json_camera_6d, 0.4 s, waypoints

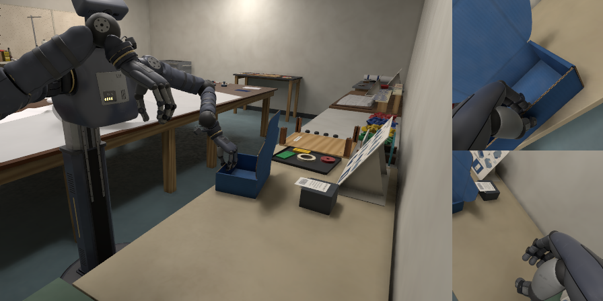R -176 -84 726, -3 94 34, 99 7 -9, 31, tips 15 24 124, 21 70 125, 4 70 126, -13 71 121, -28 72 109. L 0 74 1253, -2 94 33, -87 -18 46, 0, tips 17 -42 124, 21 -55 125, 4 -53 125, -12 -50 121, -27 -51 108. Base. Camera 1347, 3 -94 -34
{"right": {"position": [-0.176, -0.084, 0.726], "rotation": [0.110, -0.331, 0.937, 0.993, 0.069, -0.092], "gripper": 0.031, "thumb": [0.015, 0.024, 0.124], "index": [0.021, 0.070, 0.125], "middle": [0.004, 0.070, 0.126], "ring": [-0.013, 0.071, 0.121], "little": [-0.028, 0.072, 0.109]}, "left": {"position": [0.000, 0.074, 1.253], "rotation": [-0.493, 0.281, -0.824, -0.870, -0.179, 0.459], "gripper": 0.000, "thumb": [0.017, -0.042, 0.124], "index": [0.021, -0.055, 0.125], "middle": [0.004, -0.053, 0.125], "ring": [-0.012, -0.050, 0.121], "little": [-0.027, -0.051, 0.108]}, "base": [0.000, 0.000, 0.000]}

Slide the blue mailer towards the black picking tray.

{"right": {"position": [-0.176, -0.083, 0.726], "rotation": [0.110, -0.331, 0.937, 0.993, 0.069, -0.092], "gripper": 0.031, "thumb": [0.015, 0.024, 0.124], "index": [0.021, 0.070, 0.125], "middle": [0.004, 0.070, 0.126], "ring": [-0.012, 0.071, 0.121], "little": [-0.028, 0.072, 0.109]}, "left": {"position": [0.063, 0.050, 1.326], "rotation": [-0.502, 0.278, -0.819, -0.865, -0.183, 0.468], "gripper": 0.000, "thumb": [0.015, -0.074, 0.106], "index": [0.019, -0.035, 0.116], "middle": [0.004, -0.045, 0.122], "ring": [-0.012, -0.046, 0.119], "little": [-0.027, -0.051, 0.108]}, "base": [0.000, 0.000, 0.000]}
